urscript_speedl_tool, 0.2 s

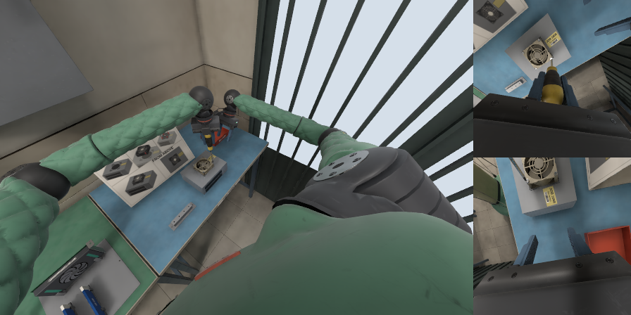R -71 608 653, -25 91 -34, -81 0 58, 60. L -125 509 516, 0 100 0, 99 0 13, 29. Base. Head -38 50. Camera 772, 0 77 64, 100 0 0

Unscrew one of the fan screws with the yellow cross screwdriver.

speedl(in_tool([0.000, 0.000, 0.000, 0.00, 0.00, 0.00]), a=5) # right
rq_move(117) # right
speedl(in_tool([-0.006, 0.001, 0.000, 0.00, 0.04, 1.96]), a=5) # left
rq_move(255) # left
set_base([0.000, 0.000, 0.00])
set_head([0.00, 0.00])
